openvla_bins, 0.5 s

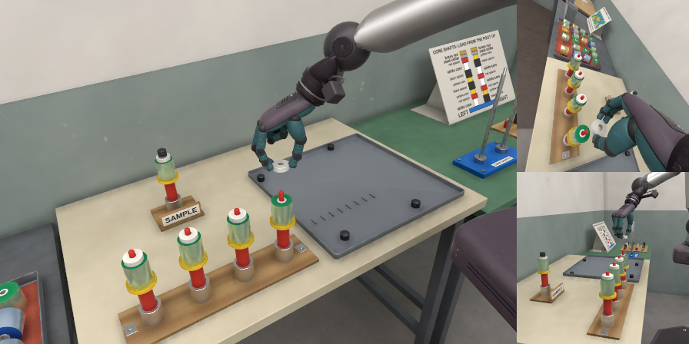R 42 -19 723, 6 84 54, -99 1 11, 27, tips 15 25 124, 24 67 125, 7 67 126, -10 42 56, -22 42 51. Base. Camera 628, -7 -84 -53

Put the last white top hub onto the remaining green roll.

128 133 131 128 128 128 32 128 128 128 128 128 128 128 128 128 128 128 128 128 128 128 128 128 128
